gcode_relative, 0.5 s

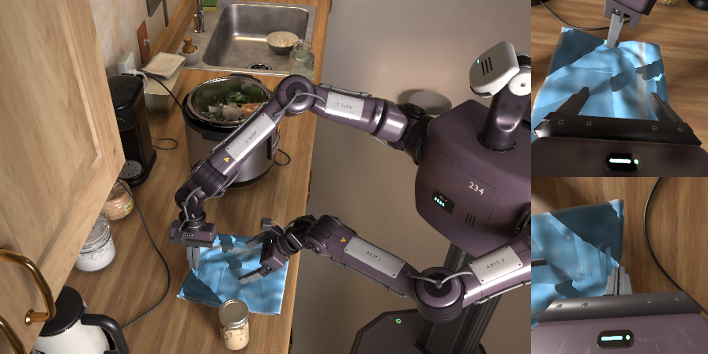R 630 -397 927, 18 18 -97, 70 -71 0, 2. L 513 -319 926, 53 -52 -66, -70 -72 0, 110. Camera 1033 453 2079, -44 -59 -67, -80 60 0

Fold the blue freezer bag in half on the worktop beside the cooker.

T1 G91 G1 X-21.2 Y21.7 Z60.7 A0.0 B0.0 C0.0 S0.9
T2 G91 G1 X0.0 Y-0.1 Z0.0
